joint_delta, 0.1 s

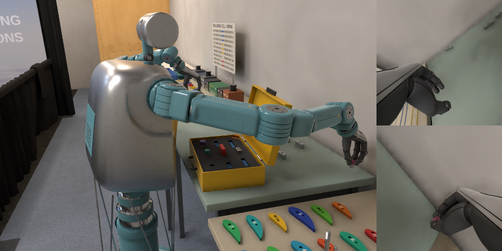R joints 89 53 -80 67 72 -51 18, 678 -414 851, 0 0 -100, 100 -2 0, 6, tips 15 38 124, 21 60 126, 4 58 125. L joints 111 90 -82 139 74 -77 51, 424 334 982, 0 0 -100, -100 0 0, 30, tips 15 -24 124, 21 -69 125, 4 -69 125. Torso joints 213. Base. Camera -220 -1101 1347, 37 87 -33, 91 -41 -5

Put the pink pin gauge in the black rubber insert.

R545525503536527449482494t500508498i500494498m501497498 L502500502500502498500499t500500500i500500500m500500500 T499 B500500500
